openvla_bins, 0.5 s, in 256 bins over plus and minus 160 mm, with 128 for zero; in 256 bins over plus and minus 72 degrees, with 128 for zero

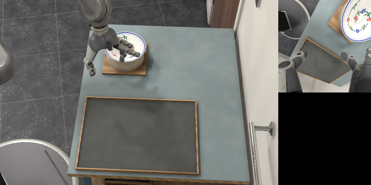R -127 -112 1846, 8 68 72, 86 -42 30, 111, tips 0 -68 176, 30 125 156, 0 66 178, -30 123 159. Base. Camera 2359, 0 -61 -79

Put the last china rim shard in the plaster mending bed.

101 142 119 137 123 133 187 128 128 128 128 128 128 128 128 128 128 128 128 128 128 128
